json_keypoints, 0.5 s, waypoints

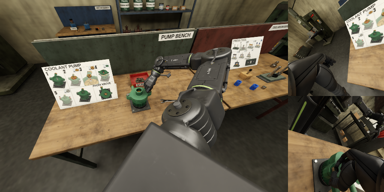R 340 -483 120, 16 7 -98, 0 100 7, 6, tips 15 25 90, 15 50 92, 6 37 57, -8 34 51, -17 33 47. L 560 102 305, 0 0 -100, -100 0 0, 81, tips 13 10 103, 18 -89 104, 3 -90 105, -11 -90 102, -24 -88 86. Base. Head -56 48. Camera 99 -67 598, 38 -56 -74, -83 -56 0
{"right": {"points": [320.6, -491.1, 238.1, 340.1, -496.1, 119.1, 340.1, -469.6, 120.9], "thumb": [14.8, 24.7, 90.5], "index": [15.0, 50.4, 91.6], "middle": [5.7, 37.2, 57.2], "ring": [-8.0, 33.9, 51.4], "little": [-17.0, 32.5, 47.0]}, "left": {"points": [559.8, 102.0, 424.9, 509.2, 102.2, 305.0, 609.8, 102.2, 304.7], "thumb": [12.6, 10.3, 103.3], "index": [17.7, -89.1, 104.2], "middle": [3.3, -89.6, 105.2], "ring": [-10.6, -90.1, 102.1], "little": [-23.7, -87.9, 85.7]}, "base": [0.0, 0.0, 0.000], "head": [-0.970, 0.830]}

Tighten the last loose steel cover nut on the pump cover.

{"right": {"points": [329.7, -486.7, 238.6, 329.7, -491.5, 118.3, 347.8, -483.1, 119.6], "thumb": [15.3, 34.3, 87.0], "index": [17.1, 40.0, 86.4], "middle": [5.7, 37.2, 53.6], "ring": [-8.4, 34.7, 48.3], "little": [-17.4, 32.6, 43.9]}, "left": {"points": [559.5, 102.1, 425.1, 508.8, 102.3, 305.2, 609.4, 102.3, 304.9]}, "head": [-0.969, 0.830]}
